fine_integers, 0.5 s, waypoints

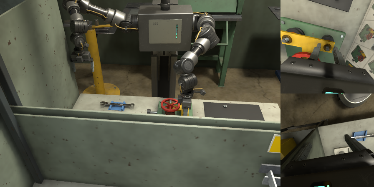R 363 -519 204, 0 0 -100, 0 100 0, 110. L 660 112 111, 0 1 -100, 100 -6 0, 41. Camera 1691 -22 1019, -80 -8 -60, -7 100 -4
36282,-51937,20392,-2,-31409,-1,11000,66033,11208,11103,-22882,-21452,-62,4118

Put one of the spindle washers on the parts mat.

36212,-51965,20391,-5,-31415,-4,11000,66051,11195,10479,-22936,-21493,-29,4118
